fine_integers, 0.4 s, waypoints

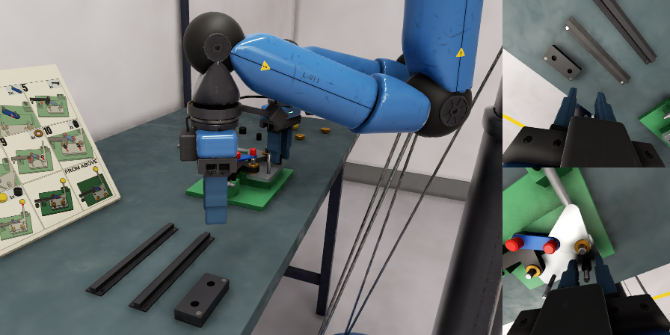R 336 -24 63, 0 0 -100, -24 -97 0, 29. L 287 361 115, 0 0 -100, 57 -82 0, 32. Base. Camera 36 795 379, 38 -85 -37, -91 -42 3
33580,-2384,6309,31181,-3821,16,2922,28703,36108,11494,-29990,-9342,-82,3224,0,0,0

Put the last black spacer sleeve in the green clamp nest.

33892,-3088,10913,31179,-3817,9,2922,28687,36122,11513,-29996,-9346,-95,3224,-15,-3,0
